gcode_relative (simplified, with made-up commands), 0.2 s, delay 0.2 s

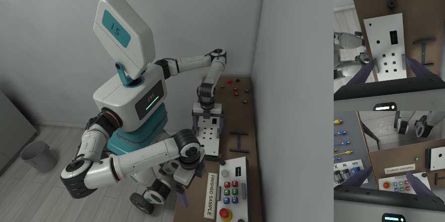R 467 -229 170, 0 0 -100, 0 100 0, 128. L 366 129 69, 0 0 -100, 95 31 0, 115. Base. Camera 664 -516 868, -48 57 -67, 84 53 -16

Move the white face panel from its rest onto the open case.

T2 G91 G1 X0.1 Y-0.1 Z-5.7 A0.0 B0.0 C0.0 S104.0
